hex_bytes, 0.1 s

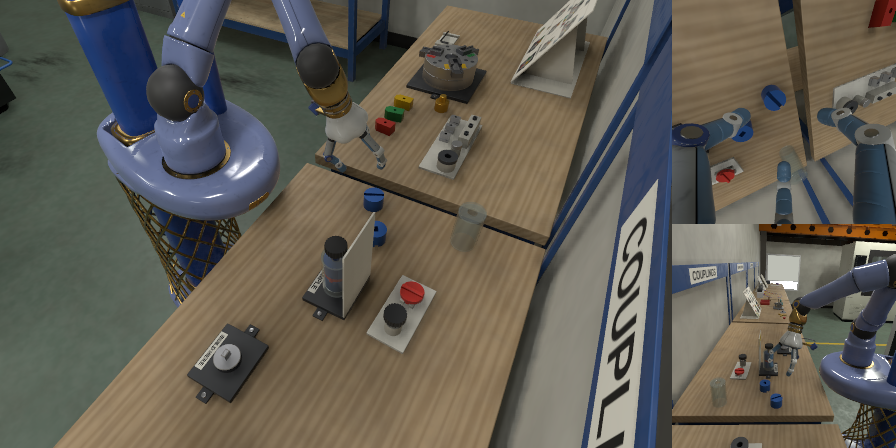R 50 618 736, 35 93 14, 89 -37 26, 85, tips 0 -51 147, 44 25 147, -44 25 147. Base. Camera 783, -1 75 66, 100 1 0

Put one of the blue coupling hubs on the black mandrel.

8337F18B582D81F798661800800800800800800800800800800800800
